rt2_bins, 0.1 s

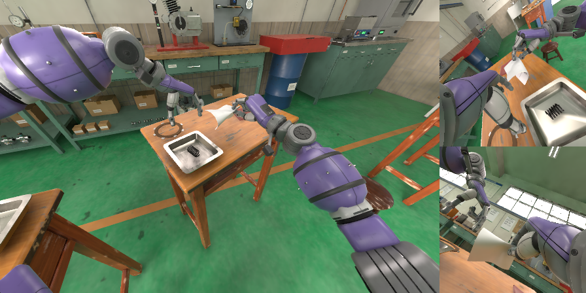R 663 185 849, 37 80 -47, 20 43 88, 0, tips 15 46 123, 16 59 123, 6 45 63, -10 44 55. L 551 314 852, 1 0 -100, -91 42 -1, 55, tips 15 0 124, 21 -96 125, 6 -44 74, -10 -41 66. Head 25 42. Camera 219 36 1097, 67 32 -66, 43 -90 0

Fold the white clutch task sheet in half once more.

0 130 131 124 128 128 128 255 128 128 128 128 128 128 128 128 128 128 128 128 128 128 128 128 128 128 109 128 128 128 128 128 128 128 128 128 128 128 128 128 128
